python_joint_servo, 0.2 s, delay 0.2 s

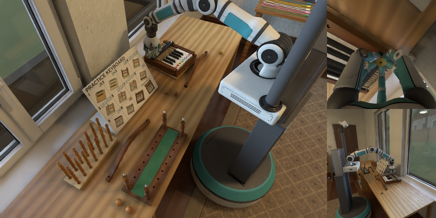R joints -8 65 61 0 54 19, 744 95 96, 0 0 -100, 98 -21 0, 20, tips 0 -19 145, 16 -4 145, 10 13 145, -10 16 145, -19 -6 144. Torso joints 672. Base. Camera -159 909 1017, 44 -45 -77, -71 -70 0
arm.servo_j([-0.134, 1.132, 1.061, 0.007, 0.946, 0.337])
arm.gripper.move(0.020)
arm.move_thumb(0.000, -0.019, 0.145)
arm.move_index(0.016, -0.004, 0.145)
arm.move_middle(0.010, 0.013, 0.145)
arm.move_ring(-0.010, 0.016, 0.145)
arm.move_little(-0.019, -0.006, 0.144)
torso.move(0.672)
base.move(0.000, 0.000, 0.000)

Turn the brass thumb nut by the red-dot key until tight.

arm.servo_j([-0.132, 1.127, 1.066, 0.004, 0.946, 1.191])
arm.gripper.move(0.006)
arm.move_thumb(0.000, 0.004, 0.130)
arm.move_index(-0.014, 0.005, 0.121)
arm.move_middle(-0.011, -0.012, 0.119)
arm.move_ring(0.007, -0.016, 0.118)
arm.move_little(0.012, 0.005, 0.121)
